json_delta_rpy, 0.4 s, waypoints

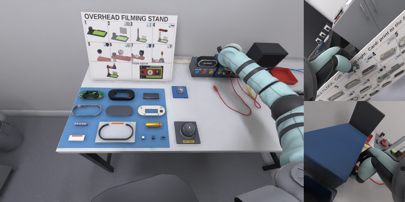R 561 -566 831, 26 -6 -96, -21 -98 0, 0, tips 13 29 90, 16 46 91, 6 38 53. L -128 631 767, 0 -1 -100, -1 -100 1, 0, tips 12 -38 104, 17 -48 105, 3 -48 105. Base. Head -14 46. Camera 151 -19 1322, 55 -17 -82, -24 -97 4

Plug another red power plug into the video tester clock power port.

{"right": {"position": {"x": -3.2, "y": 0.8, "z": -1.4}, "rotation": {"roll": 0.1, "pitch": 0.2, "yaw": 0.0}, "thumb": {"thumb_x": 3.0, "thumb_y": 14.0, "thumb_z": -7.0}, "index": {"index_x": 3.0, "index_y": -13.7, "index_z": -8.4}, "middle": {"middle_x": 0.0, "middle_y": 0.0, "middle_z": -1.0}}, "left": {"position": {"x": 1.1, "y": -0.4, "z": 1.4}, "rotation": {"roll": 0.1, "pitch": 0.1, "yaw": 0.0}, "thumb": {"thumb_x": 3.4, "thumb_y": -24.9, "thumb_z": -14.0}, "index": {"index_x": -0.5, "index_y": 17.5, "index_z": -8.6}, "middle": {"middle_x": 1.0, "middle_y": 9.2, "middle_z": -5.0}}, "base": {"forward": 0.0, "left": 0.1, "turn_left": 0.0}}
